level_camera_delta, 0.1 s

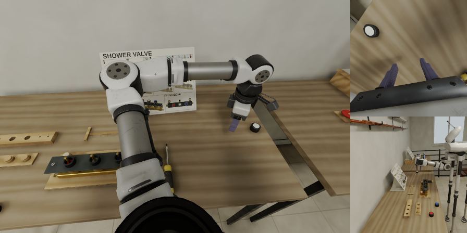R 227 443 384, 0 100 0, -40 0 -92, 59. Base. Head -6 47. Camera 554, 0 73 68, 100 0 0

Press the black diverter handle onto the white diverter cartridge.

R550506519500508500505 B500500500
